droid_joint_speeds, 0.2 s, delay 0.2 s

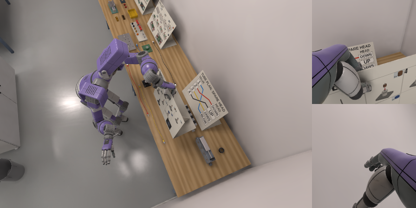R joints 26 14 38 139 -36 -59 43, 361 -562 197, 44 -76 -48, 3 -53 85, 96, tips 15 -12 123, 21 106 124, 4 106 125, -13 107 122. L joints 146 -1 -74 58 60 -93 99, 638 -85 409, 34 -37 -86, -81 -58 -7, 0, tips 16 -33 123, 21 -45 124, 5 -44 121, -12 -47 122. Torso joints 384. Base. Camera 702 -704 1514, -12 44 -89, 95 31 2

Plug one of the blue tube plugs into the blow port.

[0.00, 0.00, -0.01, 0.02, -0.01, -0.01, -0.01, 0.00, 0.000, 0.000, 0.000, 0.000, 0.000, 0.000, 0.000, 0.000, 0.000, 0.000, 0.000, 0.000, -0.10, 0.71, 0.14, 1.02, 0.06, -0.30, 0.19, 1.00, 0.000, 0.000, 0.000, 0.000, 0.000, 0.000, 0.002, 0.006, -0.006, 0.000, 0.000, 0.000, 0.000, 0.000, 0.000, 0.00]
